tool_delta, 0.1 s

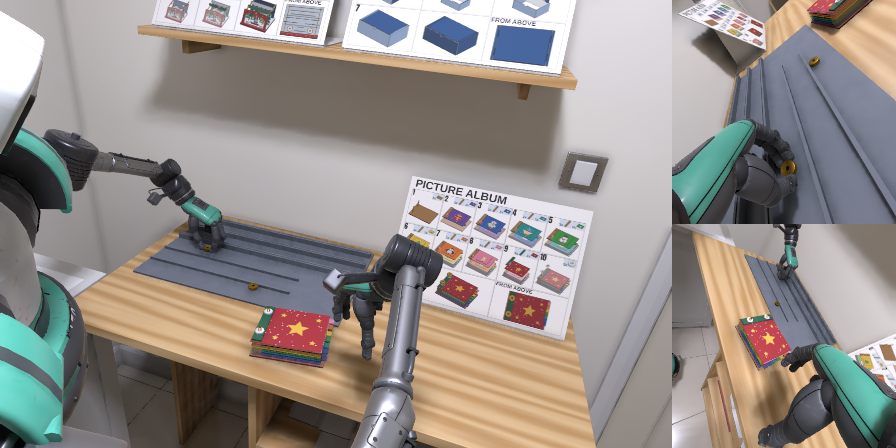R 69 511 614, 0 100 -2, -39 2 92, 86, tips 16 -4 124, 24 97 126, 6 97 125, -10 41 66, -21 39 60. L -300 659 1107, 2 100 1, -99 2 15, 15, tips 15 -32 124, 24 -63 125, 7 -62 124, -10 -40 60, -21 -40 54. Base. Camera 679, 3 45 89, 100 -8 0

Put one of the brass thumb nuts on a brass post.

R500500500500500500499t500500500i500500500m500500500r500500500l501500500 L500499494500500500485t502485496i499507498m500506498r500500499l500500499 B500500500
